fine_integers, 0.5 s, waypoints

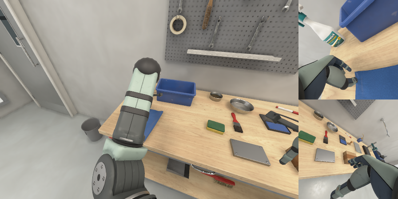R 529 56 267, 0 0 -100, 100 0 0, 81, tips 13 -10 103, 18 89 104, 3 90 105, -11 90 102. L 359 672 47, -2 -11 -99, -23 -97 11, 12, tips 13 -23 104, 13 -56 105, 5 -37 62, -8 -34 55. Camera 92 82 584, 35 72 -60, 90 -43 0
52937,5605,26651,22209,22218,-46,8060,1251,-1034,10329,1776,8897,10428,329,8961,10529,-1056,8988,10218,35949,67202,4663,30104,-3477,-165,1154,1258,-2251,10433,1262,-5649,10509,524,-3681,6239,-836,-3364,5542

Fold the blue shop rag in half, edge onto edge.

52938,5590,26646,22208,22219,-59,8060,1251,-1032,10330,1776,8897,10428,329,8961,10529,-1056,8988,10219,36178,67643,3732,30125,-3231,-165,1184,1243,-2228,10435,1246,-5682,10513,514,-3721,6207,-834,-3365,5553
